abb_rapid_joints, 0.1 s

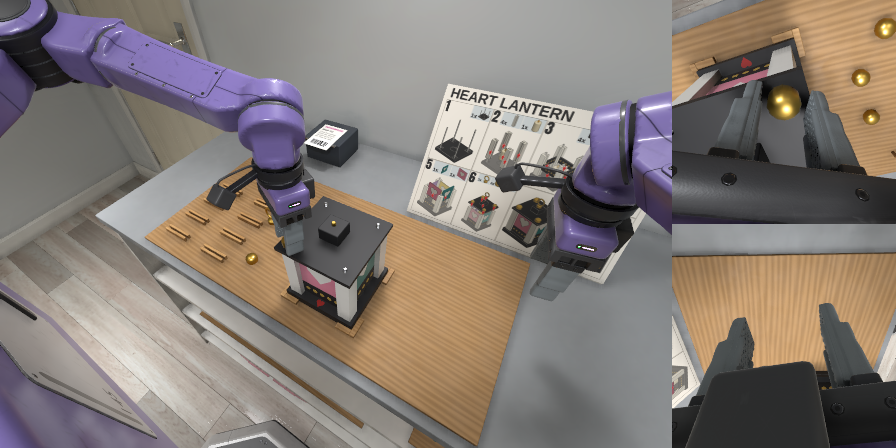R joints 116 57 59 90 74 98 -103, 543 -348 191, 0 0 -100, -98 -18 0, 56. L joints 109 21 73 105 80 93 -157, 416 12 177, -7 1 -100, 47 88 -2, 36. Torso joints 781. Base. Camera 173 -265 580, 55 41 -73, 55 -83 -5
T_ROB_R: MoveAbsJ [116.5,57.3,58.5,90.1,73.9,98.1,-102.7], vmax, fine, tool0;
T_ROB_R: g_MoveTo 56.2;
T_ROB_L: MoveAbsJ [108.6,21.2,72.9,104.6,80.4,92.9,-157.5], vmax, fine, tool0;
T_ROB_L: g_MoveTo 36.2;
Set_torso [781.0];
Set_base [0.0,0.0,0.0];

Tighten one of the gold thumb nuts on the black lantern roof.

T_ROB_L: MoveAbsJ [108.4,21.2,73.0,104.3,80.7,93.0,-157.7], vmax, fine, tool0;
T_ROB_L: g_MoveTo 42.4;
Set_base [0.1,0.0,0.0];
